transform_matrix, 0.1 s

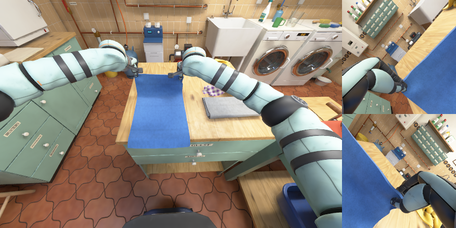R 731 -79 916, 27 2 -96, 96 8 27, 0, tips 14 35 103, 17 47 105, 4 46 105. L 740 135 932, 26 -2 -97, -96 9 -26, 0, tips 10 -36 105, 15 -36 103, 6 -42 107. Base. Head -3 34. Camera 223 -4 1241, 64 -4 -77, -5 -100 1
right matrix: -0.079 0.960 0.268 0.731 0.997 0.077 0.018 -0.079 -0.004 0.269 -0.963 0.916; gripper: 0.000; thumb: 0.014 0.035 0.103; index: 0.017 0.047 0.105; middle: 0.004 0.046 0.105
left matrix: -0.091 -0.961 0.261 0.740 -0.996 0.090 -0.016 0.135 -0.008 -0.261 -0.965 0.932; gripper: 0.000; thumb: 0.010 -0.036 0.105; index: 0.015 -0.036 0.103; middle: 0.006 -0.042 0.107
base: 0.000 0.000 0.000
head: -0.052 0.600

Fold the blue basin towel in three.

right matrix: -0.088 0.952 0.293 0.716 0.996 0.083 0.027 -0.079 0.001 0.294 -0.956 0.923; thumb: 0.014 0.048 0.097; index: 0.017 0.035 0.101; middle: 0.004 0.042 0.103
left matrix: -0.091 -0.952 0.293 0.722 -0.996 0.087 -0.027 0.135 0.000 -0.294 -0.956 0.939; thumb: 0.015 -0.057 0.097; index: 0.017 -0.029 0.100; middle: 0.004 -0.032 0.102
head: -0.052 0.602
